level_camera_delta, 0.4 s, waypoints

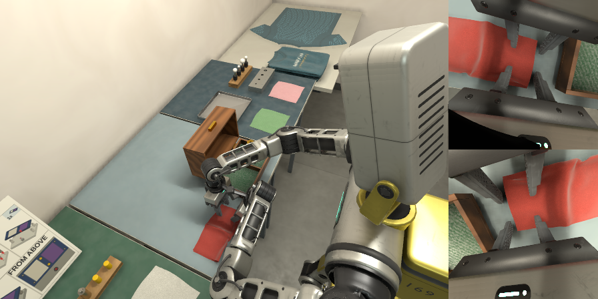R -63 896 537, 10 99 -9, -47 -3 -88, 46. L -9 894 509, -41 89 18, 47 4 88, 46. Base. Camera 910, -5 73 68, 100 6 0

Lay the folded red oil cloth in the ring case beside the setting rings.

R499503496499500500497 L497503498500500500498
